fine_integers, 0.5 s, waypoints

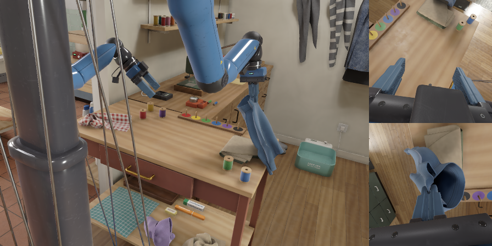R 591 -308 1059, 0 -21 -98, 0 98 -21, 4. L 430 67 1058, 27 -66 -70, -93 -37 -1, 94. Base. Camera -492 -530 1419, 82 40 -42, 46 -88 7
59103,-30788,105856,-19,31204,-3356,401,42960,6715,105772,21166,-14362,8922,9400,0,0,0

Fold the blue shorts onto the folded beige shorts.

59308,-24354,103730,-17,31197,-3320,0,42951,6755,105775,21161,-14360,8926,9400,11,14,2
